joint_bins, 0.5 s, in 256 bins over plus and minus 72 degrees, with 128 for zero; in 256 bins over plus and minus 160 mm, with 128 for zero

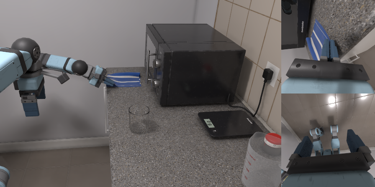R joints 103 33 -87 100 -78 98 -112, 573 -140 186, 0 0 -100, 0 -100 0, 94. L joints 65 41 -66 84 -154 51 -25, 825 313 25, 87 0 -50, -49 -21 -85, 2. Torso joints 217. Camera 788 -878 617, 14 87 -48, 99 -14 3

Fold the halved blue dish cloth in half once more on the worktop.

128 128 128 128 128 128 128 255 128 127 128 128 128 129 128 30 128
